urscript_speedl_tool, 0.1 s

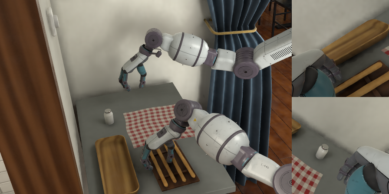R -135 945 1657, 0 100 0, -98 0 -19, 39, tips 22 28 153, 30 88 155, 6 88 154. L -36 1029 1194, -2 100 0, 96 2 29, 60, tips 21 -18 153, 30 -99 155, 6 -99 155. Base. Camera 1912, -4 52 85, 100 9 0

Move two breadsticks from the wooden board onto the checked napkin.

speedl(in_tool([0.000, 0.000, 0.000, 0.00, 0.00, 0.00]), a=5) # right
rq_move(171) # right
set_thumb([0.000, 0.000, 0.000]) # right
set_index([0.000, 0.000, 0.000]) # right
set_middle([0.000, 0.000, 0.000]) # right
speedl(in_tool([-0.003, 0.004, 0.010, 0.00, 0.00, 0.00]), a=5) # left
rq_move(131) # left
set_thumb([0.000, -0.026, 0.000]) # left
set_index([0.000, 0.022, 0.003]) # left
set_middle([0.000, 0.021, -0.001]) # left
set_base([0.000, 0.000, 0.00])
